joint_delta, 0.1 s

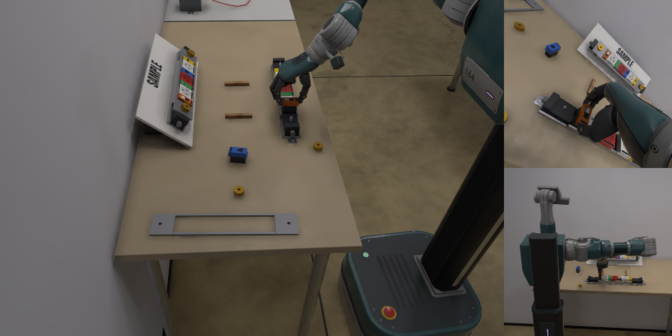R joints 98 85 -126 133 -149 54 -105, 419 -282 73, 2 -2 -100, 100 -8 2, 39, tips 15 19 124, 24 73 125, 6 74 125, -10 43 55, -22 42 51. Torso joints 640. Base. Camera 670 647 744, -11 -70 -70, -99 14 2

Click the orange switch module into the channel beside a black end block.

R491495497495488495511485t503530491i498485496m499484495r500500500l501499501 B500500500
